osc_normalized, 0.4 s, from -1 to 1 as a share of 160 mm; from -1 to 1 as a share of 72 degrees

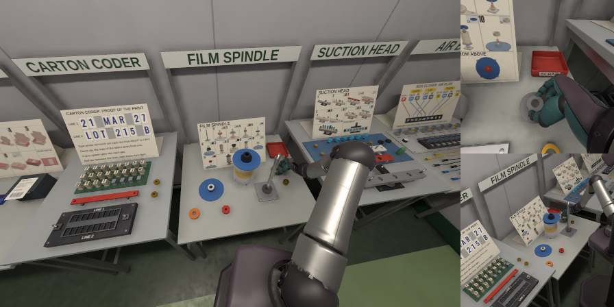R 658 2 29, -1 55 -84, 100 1 -1, 20, tips 14 23 124, 14 70 125, 7 45 63, -10 43 56, -22 41 51. Base. Head 13 48. Camera 21 170 827, 65 15 -74, 22 -98 0

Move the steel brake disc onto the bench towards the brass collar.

[-0.002, -0.002, -0.026, 0.000, 0.000, 0.000, 0.88, -0.019, -0.139, 0.062, -0.027, 0.142, 0.073, 0.000, 0.000, 0.000, 0.000, 0.000, 0.000, 0.000, 0.000, 0.000, 0.000, 0.000, 0.000, 0.000, 0.000]
